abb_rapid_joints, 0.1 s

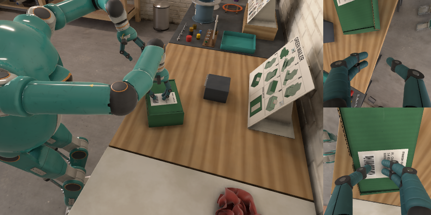R joints 103 36 -73 84 85 -88 71, 532 -18 91, 7 0 -100, 100 -2 7, 22, tips 0 -22 146, 12 18 147, -12 17 147. L joints 83 73 -46 129 81 -92 62, 449 193 170, 30 -6 -95, -93 18 -31, 42, tips 0 30 145, 12 -29 146, -12 -29 146. Torso joints 433. Base. Camera 423 -755 742, 12 71 -70, 99 -15 1
T_ROB_R: MoveAbsJ [102.8,36.1,-73.1,84.1,84.8,-87.8,71.1], vmax, fine, tool0;
T_ROB_R: g_MoveTo 22.5;
T_ROB_R: Set_thumb [0.0,-21.9,145.8];
T_ROB_R: Set_index [11.5,17.9,146.8];
T_ROB_R: Set_middle [-11.5,17.4,146.8];
T_ROB_L: MoveAbsJ [83.3,73.3,-46.3,129.2,81.3,-91.8,62.5], vmax, fine, tool0;
T_ROB_L: g_MoveTo 41.8;
T_ROB_L: Set_thumb [0.0,30.0,145.3];
T_ROB_L: Set_index [11.5,-28.8,146.5];
T_ROB_L: Set_middle [-11.5,-29.0,146.5];
Set_torso [432.7];
Set_base [0.0,0.0,0.0];

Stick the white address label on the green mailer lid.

T_ROB_R: MoveAbsJ [102.5,36.3,-73.4,84.4,84.0,-87.1,71.2], vmax, fine, tool0;
T_ROB_R: g_MoveTo 8.8;
T_ROB_R: Set_thumb [0.0,-12.5,142.7];
T_ROB_R: Set_index [11.5,10.5,144.3];
T_ROB_R: Set_middle [-11.5,10.4,144.3];
T_ROB_L: MoveAbsJ [83.4,73.3,-46.2,129.1,81.3,-91.9,62.4], vmax, fine, tool0;
T_ROB_L: g_MoveTo 41.7;
T_ROB_L: Set_thumb [0.0,30.1,145.3];
T_ROB_L: Set_index [11.5,-28.9,146.4];
T_ROB_L: Set_middle [-11.5,-29.1,146.4];
Set_base [0.2,0.0,0.0];
